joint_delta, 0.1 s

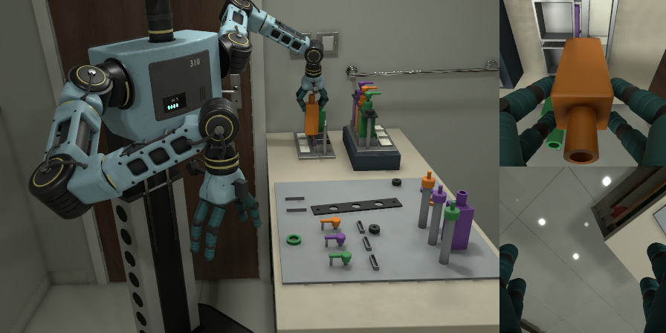R joints 55 45 -44 104 70 -114 -44, 470 -231 247, 0 0 -100, 0 100 0, 112, tips 19 -66 131, 19 66 131, -19 66 131, -19 -66 131. L joints 62 139 -98 105 89 -61 9, 56 671 181, -16 19 -97, -77 -64 0, 43, tips 18 29 130, 19 -30 131, -19 -30 131, -19 29 131. Torso joints 789. Base. Camera 987 -733 720, -61 67 -43, 76 65 -4

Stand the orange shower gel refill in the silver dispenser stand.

R500500500499500500499500 L513426499376523493446485t500479494i500532488m500532488r500468488 B500500500
